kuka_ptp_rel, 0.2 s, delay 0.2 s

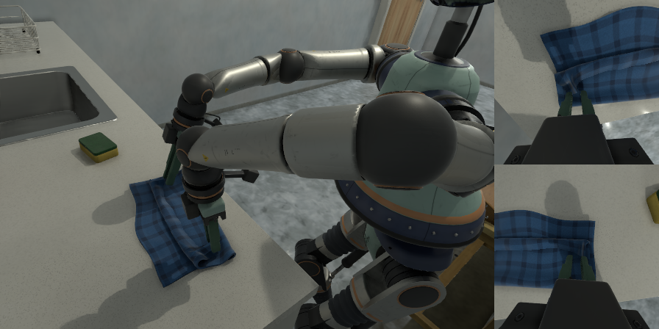R joints 86 -11 -87 43 -101 72 -158, 580 102 938, 26 19 -95, 53 -85 -2, 16. L joints -55 137 36 97 122 -64 65, 435 272 936, -11 -7 -99, 54 -84 0, 16. Torso joints 351. Camera 361 680 1431, 5 -81 -59, -99 -13 9

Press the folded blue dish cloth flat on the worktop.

R: PTP_REL {A1 -0.29, A2 -0.40, A3 -0.05, A4 -0.90, A5 0.10, A6 -0.10, A7 -0.40}
L: PTP_REL {A1 -0.62, A2 0.23, A3 0.01, A4 -0.43, A5 0.00, A6 0.31, A7 -0.19}
